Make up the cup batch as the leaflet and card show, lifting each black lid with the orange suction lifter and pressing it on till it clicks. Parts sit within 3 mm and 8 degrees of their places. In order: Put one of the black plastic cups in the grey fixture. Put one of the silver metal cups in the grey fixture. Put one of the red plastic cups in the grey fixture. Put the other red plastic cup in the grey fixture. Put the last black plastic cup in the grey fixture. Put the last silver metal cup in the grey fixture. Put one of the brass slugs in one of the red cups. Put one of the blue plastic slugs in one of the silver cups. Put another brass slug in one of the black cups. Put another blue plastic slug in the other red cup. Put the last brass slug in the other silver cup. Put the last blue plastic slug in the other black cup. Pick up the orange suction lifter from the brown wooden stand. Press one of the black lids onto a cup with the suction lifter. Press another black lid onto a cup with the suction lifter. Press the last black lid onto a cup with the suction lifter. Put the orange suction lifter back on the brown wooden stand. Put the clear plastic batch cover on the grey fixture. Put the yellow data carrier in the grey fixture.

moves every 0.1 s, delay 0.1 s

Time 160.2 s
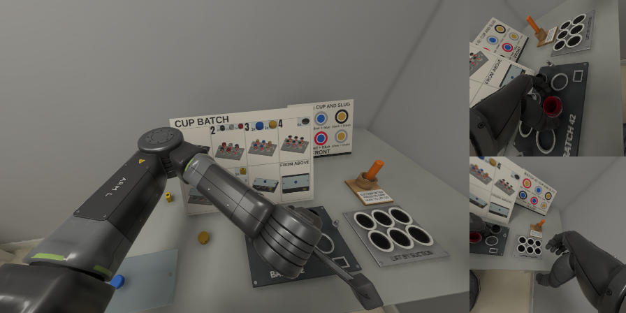C540 R588538260500600500530500595060t515510624i521585626m504585625r488585622l473583611e630536198 L535605290500600500431500428060t515491624i524416626m506416626r490459562l479462557e456554323

L500476499r500500502
L499465499500499500500r500500502l500500501
L499454500500497500500l500500501
L499445500500495500500r500501501e504465496
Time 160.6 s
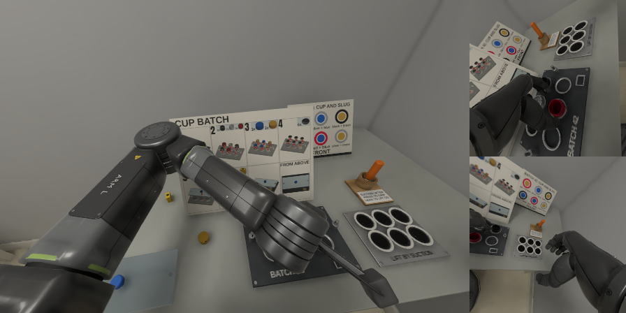C540 R588538260500600500530500595060t515510624i521585626m504585625r488585622l473583611e630536198 L535594290500600500432500427060t515491624i524416626m506416626r490459565l479461559e457547322

L499441499500495500500r500501501e504458493
L499440499500495500500e501450489
Re500501500 L496442501500495501500e492444485
L490442503500495500500e483445483
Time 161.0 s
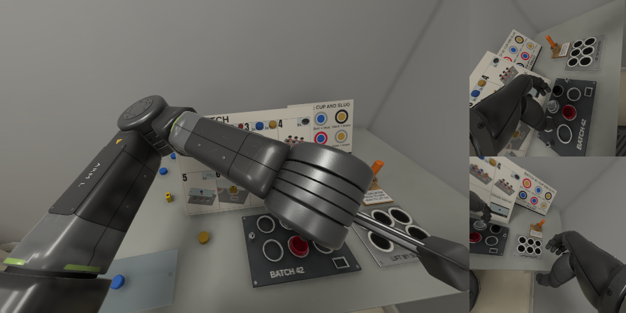C540 R588538261500600500530500595060t515510624i521585626m504585625r488585622l473583611e630536198 L535571290500600500437500422060t515491624i524416626m506416626r490460566l479461559e456527319

L479448507500495500500
L466457513500495500500
L455470518500495500500
L448484521500495500500
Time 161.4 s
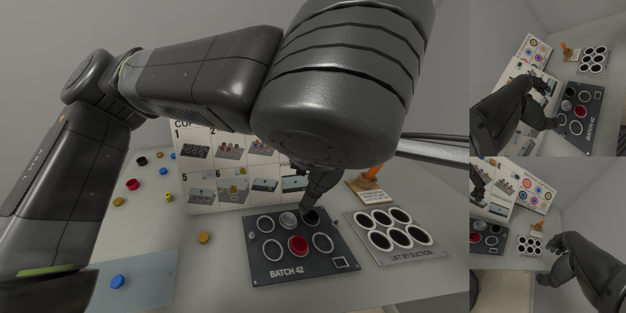C540 R588538261500600500530500595060t515510624i521585626m504585625r488585622l473583611e630536198 L526551294500600500443500418060t515491624i524416626m506416626r490460566l479461559e442517316

L445494522500495500500
L445498523500495500500
L445499522500495501500e442515490
L445499522500495501500
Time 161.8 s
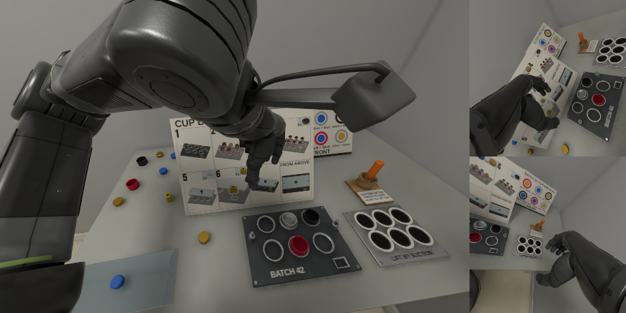C540 R588538260500600500530500595060t515510624i521585626m504585625r488585622l473583611e630536198 L505549303501600500449500414060t515491624i524416626m506416626r490460566l479461559e419523314

L444499522500495501500
L444499522500495500500
L445499522500495500500
L445500522500495501500
